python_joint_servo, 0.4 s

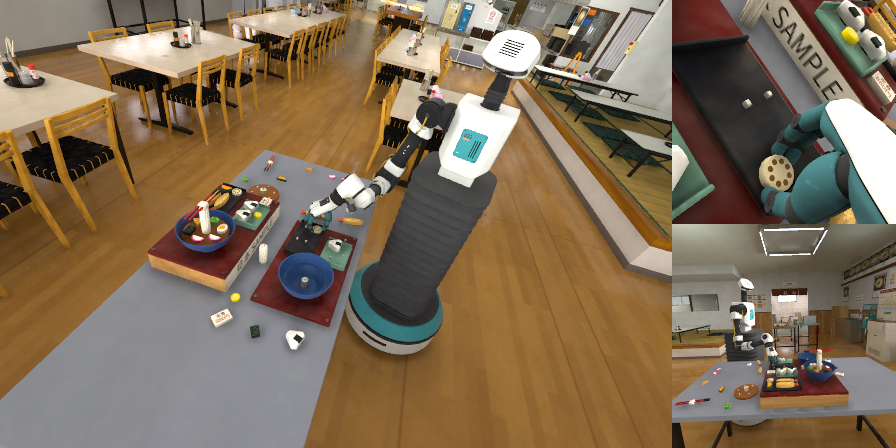R joints 4 14 106 -14 -83 49, 436 -372 800, 0 0 -100, 67 -75 0, 29, tips 15 23 124, 24 67 125, 6 67 125, -10 43 55, -22 42 50. Torso joints 338. Base. Camera 1259 35 1602, -71 -29 -64, -50 85 17
arm.servo_j([0.075, 0.238, 1.844, -0.251, -1.451, 0.863])
arm.gripper.move(0.029)
arm.move_thumb(0.015, 0.023, 0.124)
arm.move_index(0.024, 0.067, 0.125)
arm.move_middle(0.006, 0.067, 0.125)
arm.move_ring(-0.010, 0.043, 0.055)
arm.move_little(-0.022, 0.042, 0.050)
torso.move(0.338)
base.move(0.000, 0.000, 0.000)

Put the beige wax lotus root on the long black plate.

arm.servo_j([0.089, 0.247, 1.890, -0.241, -1.508, 0.849])
arm.gripper.move(0.040)
arm.move_thumb(0.015, 0.018, 0.124)
arm.move_index(0.023, 0.072, 0.125)
arm.move_middle(0.006, 0.073, 0.125)
arm.move_ring(-0.010, 0.043, 0.056)
arm.move_little(-0.021, 0.041, 0.051)
